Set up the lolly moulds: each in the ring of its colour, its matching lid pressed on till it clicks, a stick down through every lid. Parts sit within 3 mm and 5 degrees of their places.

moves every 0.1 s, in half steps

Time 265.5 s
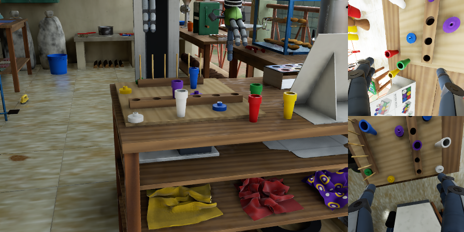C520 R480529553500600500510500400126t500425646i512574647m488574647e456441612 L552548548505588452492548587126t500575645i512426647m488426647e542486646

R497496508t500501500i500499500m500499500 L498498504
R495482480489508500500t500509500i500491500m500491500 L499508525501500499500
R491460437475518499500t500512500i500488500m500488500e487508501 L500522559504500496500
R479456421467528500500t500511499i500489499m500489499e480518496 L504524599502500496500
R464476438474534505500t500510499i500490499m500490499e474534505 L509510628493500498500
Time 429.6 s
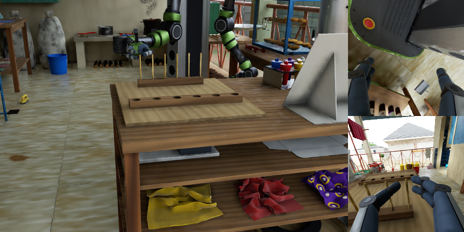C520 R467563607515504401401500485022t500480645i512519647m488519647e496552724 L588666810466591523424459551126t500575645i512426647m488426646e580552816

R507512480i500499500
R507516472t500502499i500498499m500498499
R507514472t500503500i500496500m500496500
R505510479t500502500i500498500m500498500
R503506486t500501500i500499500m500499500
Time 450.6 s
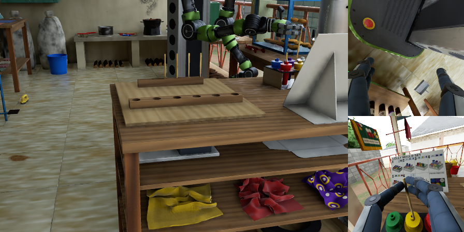C520 R630540620543504410410509457003t500488645i512507646m488510647e528550721 L588666810466591523424459551126t500575645i512426647m488426646e580552816

R504510483
R500512494
R497512500
R499516501
R499524501
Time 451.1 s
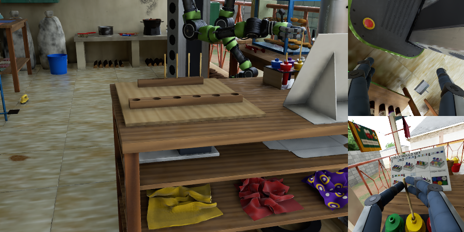C520 R631542618543504410410511457003t500488645i512507646m488510647e528550720 L588666810466591523424459551126t500575645i512426647m488426646e580552816

R499530501
R499542501
R499554501
R499564501
R499572501
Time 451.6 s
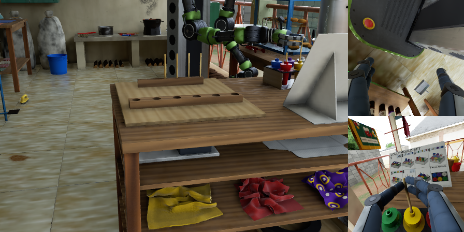C520 R631551618543504410410511457003t500488645i512507647m488510647e528550720 L588666810466591523424459551126t500575645i512426647m488426646e580552816

R499570501
R499566501
R497552500
R497540503
R499524501
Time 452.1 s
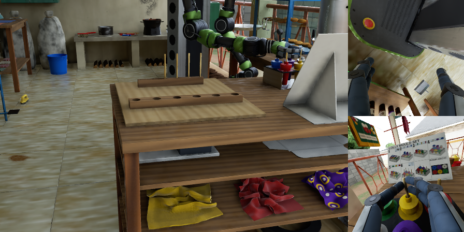C520 R631563618543504410410511457003t500488645i512507647m488510647e529550720 L589666810466591523424459551126t500575645i512426647m488426646e580552816

R499512501
hold
hold
hold
R499500501t500501500i500498500
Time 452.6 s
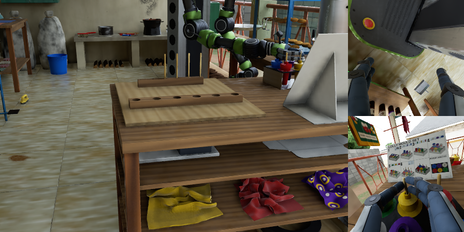C520 R631565618543504410410511457003t500488645i512507647m488510647e529550719 L588666810466591523424459551126t500575645i512426647m488426646e580552816

Ri500499500m500499500
R499498501t500499500i500501500m500501500
R499490501t500498500i500502500m500503500
R499472501t500497500i500504500m500504500
R496450501t500495500i500505500m500505500
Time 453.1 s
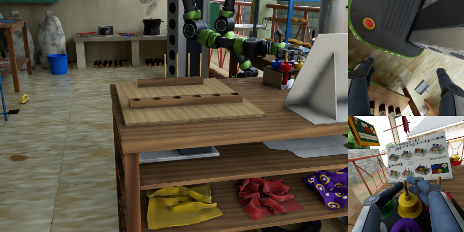C520 R631563618543504410410511457009t500485646i512510647m488513647e529550720 L589666810466591523424459551126t500575645i512426647m488426646e580552816

R478430496i500508500m500505500
R454418491t500498500i500505500m500503500
R416426482t500497500i500506500m500504500
R386442477499498501500
R364462476
